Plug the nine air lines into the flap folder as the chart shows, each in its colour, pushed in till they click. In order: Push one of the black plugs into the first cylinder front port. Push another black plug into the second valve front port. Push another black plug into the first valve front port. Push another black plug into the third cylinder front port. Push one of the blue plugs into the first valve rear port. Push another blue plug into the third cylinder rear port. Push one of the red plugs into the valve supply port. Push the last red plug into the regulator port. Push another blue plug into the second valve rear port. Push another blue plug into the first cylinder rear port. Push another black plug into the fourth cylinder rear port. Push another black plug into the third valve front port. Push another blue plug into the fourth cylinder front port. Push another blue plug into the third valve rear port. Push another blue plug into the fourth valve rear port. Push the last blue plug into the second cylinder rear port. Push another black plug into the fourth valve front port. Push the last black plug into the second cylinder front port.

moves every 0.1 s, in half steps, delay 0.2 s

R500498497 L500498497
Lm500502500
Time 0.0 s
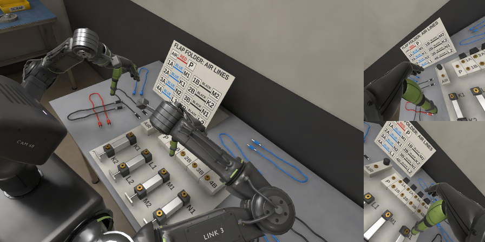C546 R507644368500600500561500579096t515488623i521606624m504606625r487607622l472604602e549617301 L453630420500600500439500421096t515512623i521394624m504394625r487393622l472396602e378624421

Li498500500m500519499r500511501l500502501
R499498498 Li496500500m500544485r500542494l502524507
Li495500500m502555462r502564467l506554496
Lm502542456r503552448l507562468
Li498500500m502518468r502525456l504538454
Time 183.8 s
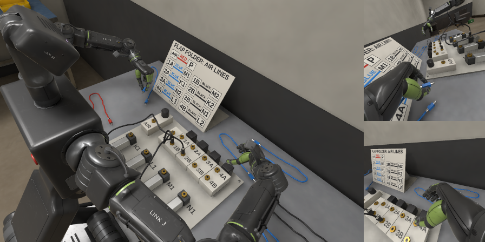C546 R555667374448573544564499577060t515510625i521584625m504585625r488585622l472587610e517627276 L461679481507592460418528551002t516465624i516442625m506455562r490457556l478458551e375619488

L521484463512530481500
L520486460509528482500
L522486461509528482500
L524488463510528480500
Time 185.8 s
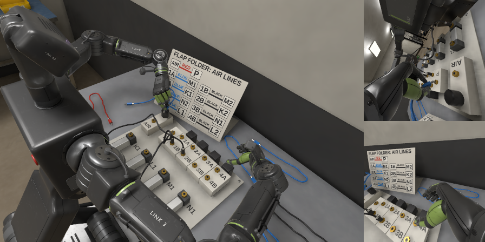C546 R555667374448573544564499577060t515510625i521584625m504585625r488585622l472587610e517627276 L490673440542583463532525591002t517464624i516441625m506455562r490457556l478458551e408625484

L521508466500526477500t498487495i503514495
L523508467500526477500
L524510465500528477500
L524510465500528477500
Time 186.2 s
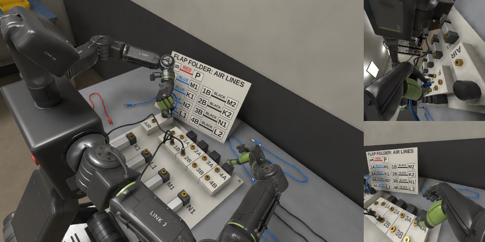C546 R555667374448573544564499577060t515510625i521584625m504585625r488585622l472587610e517627276 L496675433547575454554517583002t516464624i516441625m506455562r490457556l478458551e417628481

L524512465500528477500t501488496
L523514467499526479500
L519512472498518483500
L513510477498512489500
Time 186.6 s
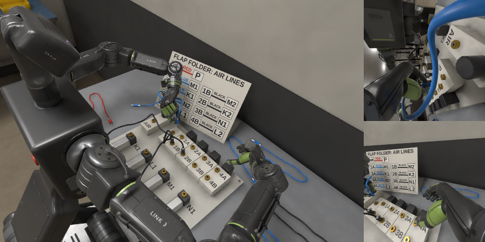C546 R555667374448573544564499577060t515510625i521584625m504585625r488585622l472587610e517627276 L502678425548567444572506569001t514464623i517442625m506455562r490457556l478458551e426632475

L509508482
L507508485t503487496i501513495
L505510486
L505510486
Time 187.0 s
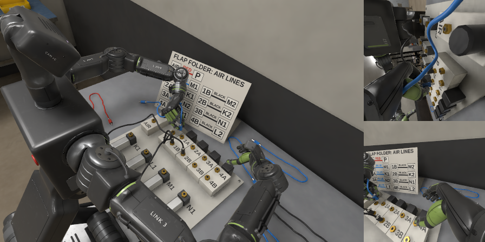C546 R555667374448573544564499577060t515510625i521584625m504585625r488585622l472587610e517627275 L506680419548562438579500561001t514464623i517442625m506455562r490457556l478458551e432635471

hold
L500500497
L497498500501500498500
hold
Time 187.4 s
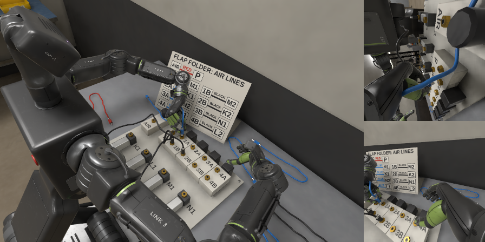C546 R555667374448573544564499577060t515510625i521584625m504585625r488585622l472587610e517627275 L507682416548562438579500561001t515464624i516442625m506455562r490457556l478458551e434637469

hold
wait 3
L496498502
hold
hold
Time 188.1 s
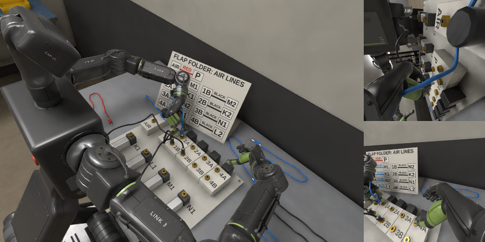C546 R555667374448573544564499577060t515510625i521584625m504585625r488585622l472587610e517627276 L507683416548562438579500561001t515464624i516442625m506455562r490457556l478458551e433636469

hold
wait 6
L497498500
L498504503505500504500
L498508506511500506500
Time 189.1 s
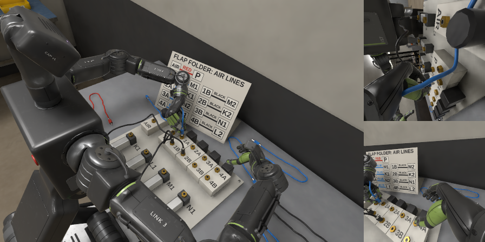C546 R555667374448573544564499577060t515510625i521584625m504585625r488585622l472587610e517627276 L507683416548562438579500561001t515464624i516442625m506455562r490457556l478458551e433637469

L499504504509500504500
hold
hold
hold
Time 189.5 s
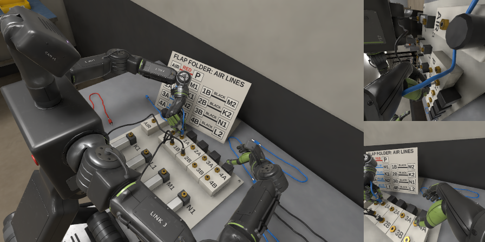C546 R555667374448573544564499577060t515510625i521584625m504585625r488585622l472587610e517627276 L507684417546567441579499561001t515464624i516442625m506455562r490457556l478458551e435635469

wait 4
L497500500
L498500499
L497502498
L496504499
L496506502
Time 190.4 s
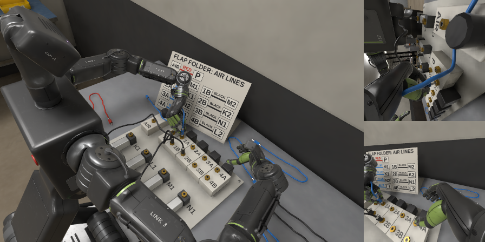C546 R555667374448573544564499577060t515510625i521584625m504585625r488585622l472587610e517627276 L508684417546567441579499561001t515464624i516442625m506455562r490457556l478458551e435635468

L497508500
L497508500
L497506500
Lt502483494i502516494
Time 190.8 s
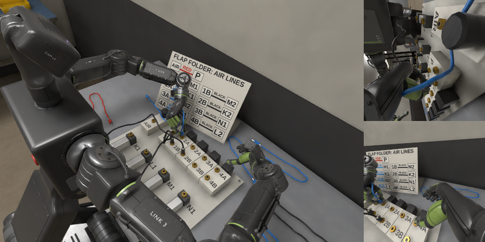C546 R555667374448573544564499577060t515510625i521584625m504585625r488585622l472587610e517627276 L508686417546567441579499561001t514464624i516442625m506455562r490457556l478458551e435636468

Lt503480492i503519492
Lt504477491i504522491
Lt505474489i505524488
L497502500t505472487i505527486
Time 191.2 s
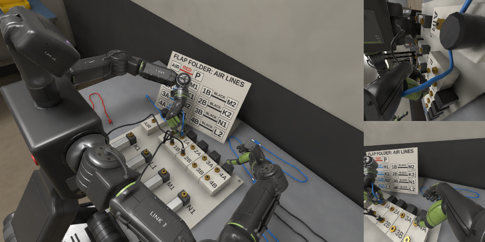C546 R555667374448573544564499577060t515510625i521584625m504585625r488585622l472587610e517627276 L507687417546567441579499561000t514463623i516442625m506455562r490457556l478458551e435637468

Lt505470486i506529485
hold
hold
hold
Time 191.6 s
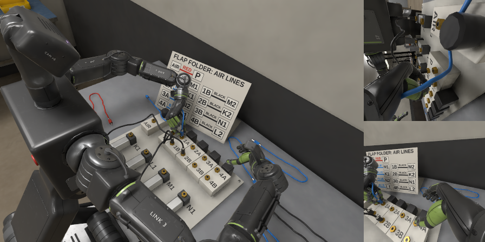C546 R555667374448573544564499577060t515510625i521584625m504585625r488585622l472587610e517627276 L507687417546567441579499561000t513463623i516442625m506455562r490457556l478458551e435637468

hold
hold
hold
hold
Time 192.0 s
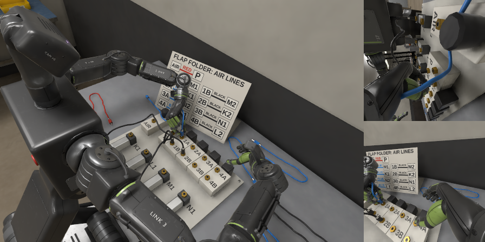C546 R555667374448573544564499577060t515510625i521584625m504585625r488585622l472587610e517627276 L507687417546567441579499561000t513463623i516442625m506455562r490457556l478458551e435637468

hold
hold
hold
hold
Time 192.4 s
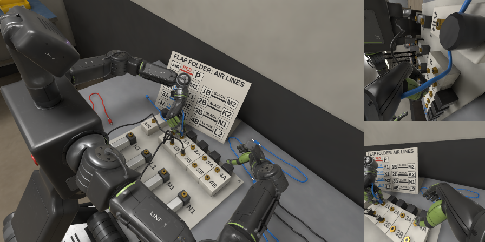C546 R555667374448573544564499577060t515510625i521584625m504585625r488585622l472587610e517627276 L507687417546567441579499561000t513463623i516442625m506455562r490457556l478458551e435637468

hold
hold
hold
hold
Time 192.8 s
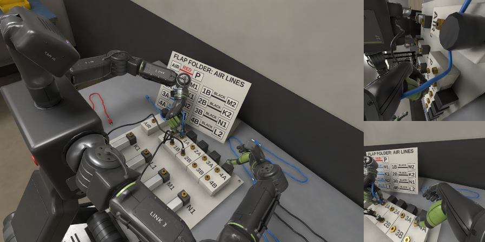C546 R555667374448573544564499577060t515510625i521584625m504585625r488585622l472587610e517627276 L507687417546567441579499561000t513463623i516442625m506455562r490457556l478458551e435637468

hold
hold
hold
hold
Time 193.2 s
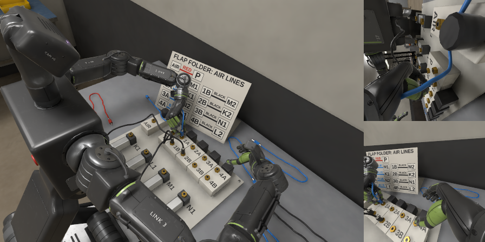C546 R555667374448573544564499577060t515510625i521584625m504585625r488585622l472587610e517627276 L507687417546567441579499561000t513463623i516442625m506455562r490457556l478458551e435637468

hold
hold
hold
hold
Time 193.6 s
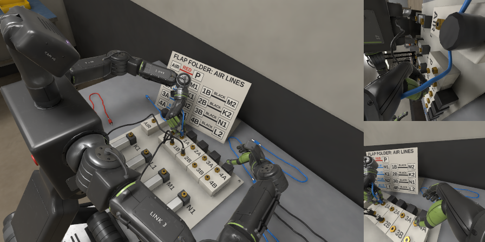C546 R555667374448573544564499577060t515510625i521584625m504585625r488585622l472587610e517627276 L507687417546567441579499561000t513463623i516442625m506455562r490457556l478458551e435637468

hold
hold
hold
hold
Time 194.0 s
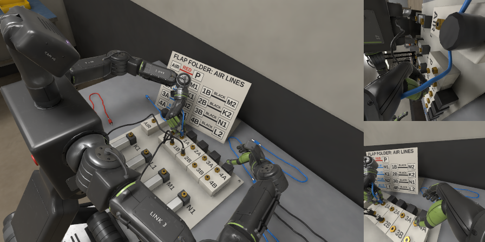C546 R555667374448573544564499577060t515510625i521584625m504585625r488585622l472587610e517627276 L507687417546567441579499561000t513463623i516442625m506455562r490457556l478458551e435637468

hold
hold
hold
hold
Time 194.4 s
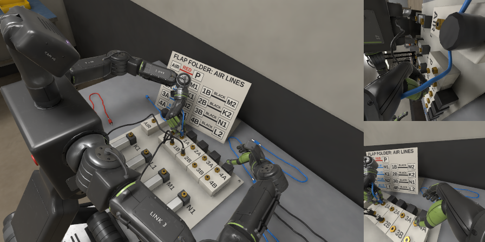C546 R555667374448573544564499577060t515510625i521584625m504585625r488585622l472587610e517627276 L507687417546567441579499561000t513463623i516442625m506455562r490457556l478458551e435637468

hold
L498504499
L498510499
L497514500
L497516500
L499520502
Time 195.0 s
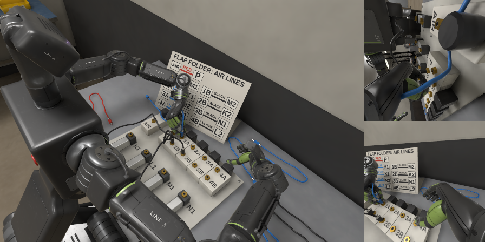C546 R555667374448573544564499577060t515510625i521584625m504585625r488585622l472587610e517627276 L507688417546567441579499561000t512463623i516442625m506455562r490457556l478458551e435637468

L499522502
L499524502
L498522499
L498522499
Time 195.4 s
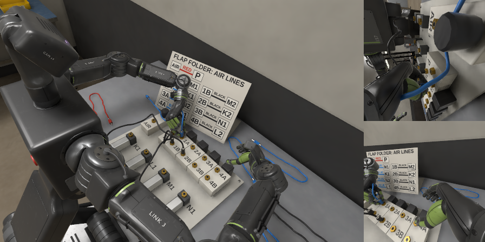C546 R555666374448573544564499577060t515510625i521584625m504585625r488585622l472587610e517627276 L507689417546566441579499561000t509462623i516443624m506455562r490457556l478458551e435638467

hold
hold
hold
L500518500497500508500
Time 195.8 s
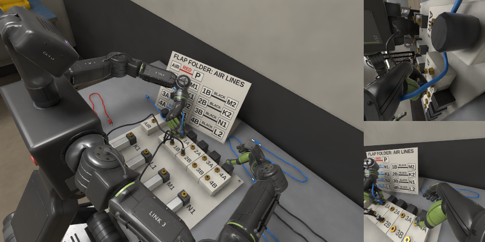C546 R555667374448573544564499577060t515510625i521584625m504585625r488585622l472587610e517627276 L507689417546566441579499561000t508462623i516442625m506455562r490457556l478458551e435639467

L502518501492500514500
L502520501494500511500
L500520500499500504500
hold
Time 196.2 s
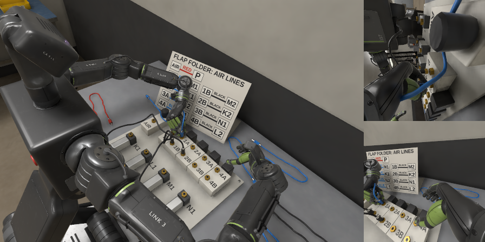C546 R555667374448573544564499577060t515510625i521584625m504585625r488585622l472587610e517627276 L507690418542566438579507561000t507462622i516442625m506455562r490457556l478458551e437640465

hold
L498508499t510475490i505526488m500501501r500500501l501501501
L498502499t509488496i502513495m500499504r500501504l501502503
Lt508504501i500498500m500501509r500502508l501502506
L500500497t507510502i499492501m500501507r500501505l501502507
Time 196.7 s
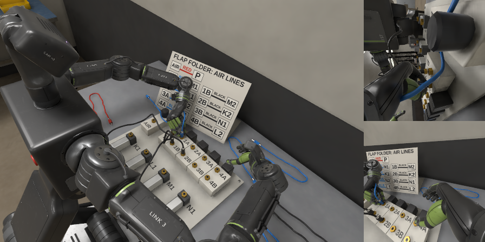C546 R555667374448573544564499577060t515510625i521584625m504585625r488585622l472587610e517627276 L507690418542566437579508561000t507462623i516443625m506455562r490457556l478458551e438641464

L498484496506500492500t507510502i499492501
L496464492511500486500t503508501i499493501m500500502r500500502
L495460494508500489500t501503500i500498500m500500502l500500502e490466520
L494472495t499500500m500500502r500500502
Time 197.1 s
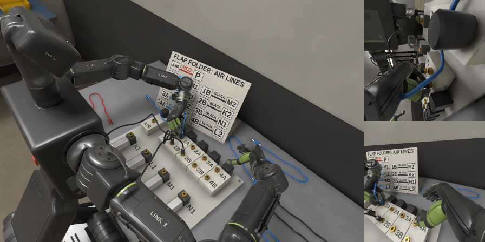C546 R555667374448573544564499577060t515510625i521584625m504585625r488585622l472587610e517627276 L508690417543566439579505561009t515470624i515436625m507456570r490459562l479461558e437639465

L496486499t499499500i500501500m500500502r500500502
L498492499500500500500
Lm500500502r500501501
L497498500r500501501
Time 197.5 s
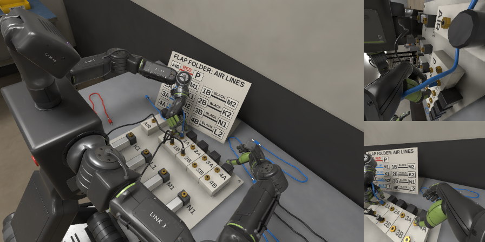C546 R555667373448573544564499577060t515510625i521584625m504585625r488585622l472587610e517628275 L507684416546567441579499561013t515473625i515434626m507456572r490459565l479461560e435635469

Lt500494500i500506500
hold
Lt500494500i501507500
Lt500495500i501507500
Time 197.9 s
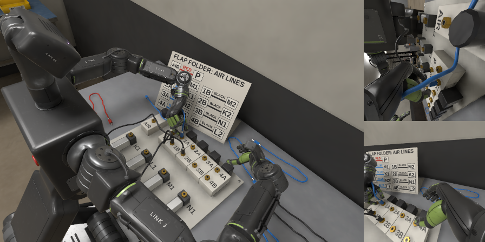C546 R555667374448573544564499577060t515510625i521584625m504585625r488585622l472587610e517628275 L508684416546567441579499561011t515471625i515435626m507456574r490460566l479461560e435634469

Lt500495500i501507500
Lt500495500i501507500
Lt500494498i501507498
Lt501483494i503518493m500500498r500499498l500500498
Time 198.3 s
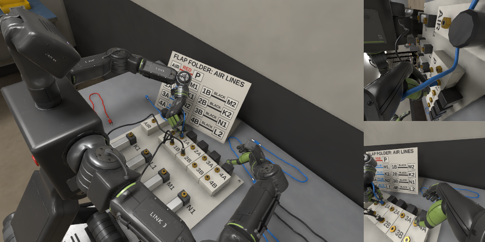C546 R555667374448573544564499577060t515510625i521584625m504585625r488585622l472587610e517628275 L508684416546567441579499561000t515465625i516444627m507456574r490460566l479461560e435634469

Lt503472489i505528488m500500497r500500497
L497504500t503468486i506529485m500500497l501500497
L499508502m500500497r500500497l501500497
L498512503m500500497r500500497
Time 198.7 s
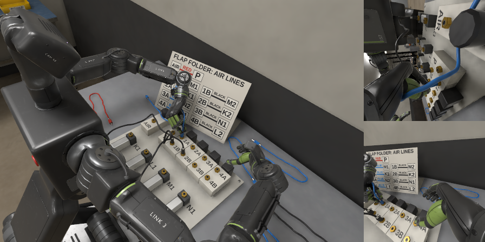C546 R555667373448573544564499577060t515510625i521584625m504585625r488585622l472587610e517628275 L507684416546567441579499561000t515465625i516447626m507456573r490460565l479461559e435634468

L496518502t504470487m500500497l500500498
L496522502m500500497r500500497l500500498
L495526504
Lm500500497r500499497l500499498
